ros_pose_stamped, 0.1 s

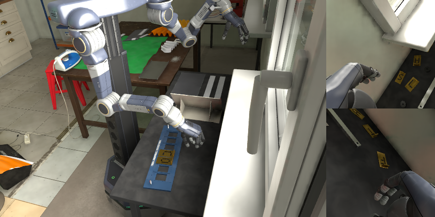R 488 -69 788, 5 -5 -100, 75 66 0, 23, tips 15 27 124, 23 66 125, 7 65 126, -10 40 66, -21 39 60. L 352 463 1058, 0 0 -100, -100 0 0, 96, tips 15 12 123, 21 -106 124, 4 -106 125, -13 -107 122, -28 -104 102. Base. Camera 1010 -740 1579, -58 57 -57, 73 67 -7
right_pose: {position: {x: 0.4879, y: -0.0693, z: 0.7876}, orientation: {x: 0.414, y: 0.910, z: -0.015, w: 0.033}}
right_gripper: {position: 0.0234}
right_thumb: {thumb_x: 0.0153, thumb_y: 0.0273, thumb_z: 0.1244}
right_index: {index_x: 0.0234, index_y: 0.0659, index_z: 0.1254}
right_middle: {middle_x: 0.0067, middle_y: 0.0654, middle_z: 0.1256}
right_ring: {ring_x: -0.0095, ring_y: 0.0404, ring_z: 0.0656}
right_little: {little_x: -0.0211, little_y: 0.0389, little_z: 0.0595}
left_pose: {position: {x: 0.3522, y: 0.4629, z: 1.0578}, orientation: {x: 0.707, y: -0.707, z: 0.000, w: 0.001}}
left_gripper: {position: 0.0960}
left_thumb: {thumb_x: 0.0150, thumb_y: 0.0120, thumb_z: 0.1231}
left_index: {index_x: 0.0211, index_y: -0.1056, index_z: 0.1242}
left_middle: {middle_x: 0.0040, middle_y: -0.1062, middle_z: 0.1253}
left_ring: {ring_x: -0.0126, ring_y: -0.1069, ring_z: 0.1215}
left_little: {little_x: -0.0282, little_y: -0.1044, little_z: 0.1022}
base: {forward: 0.0000, left: 0.0000, turn_left: 0.000}

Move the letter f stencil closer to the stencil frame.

right_pose: {position: {x: 0.5332, y: -0.0310, z: 0.7860}, orientation: {x: 0.316, y: 0.945, z: -0.019, w: 0.083}}
right_gripper: {position: 0.0235}
right_thumb: {thumb_x: 0.0153, thumb_y: 0.0271, thumb_z: 0.1244}
right_index: {index_x: 0.0234, index_y: 0.0665, index_z: 0.1255}
right_ring: {ring_x: -0.0095, ring_y: 0.0405, ring_z: 0.0658}
right_little: {little_x: -0.0209, little_y: 0.0388, little_z: 0.0595}
left_pose: {position: {x: 0.3521, y: 0.4629, z: 1.0578}, orientation: {x: 0.707, y: -0.707, z: 0.000, w: 0.001}}
base: {forward: -0.0002, left: -0.0001, turn_left: 0.000}
